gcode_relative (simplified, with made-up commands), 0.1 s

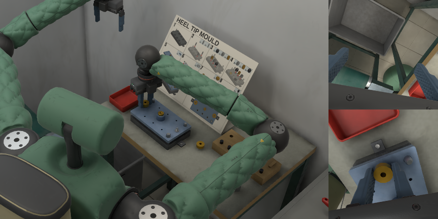R 591 128 69, 0 1 -100, 92 -39 -1, 29. L 797 453 190, 0 0 -100, 0 -100 0, 110. Camera -594 -631 1283, 65 37 -66, 54 -84 6

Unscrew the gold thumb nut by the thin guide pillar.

T1 G91 G1 X-0.3 Y-0.2 Z-0.5 A0.0 B0.0 C0.0 S21.8
T2 G91 G1 X-0.5 Y0.1 Z0.4
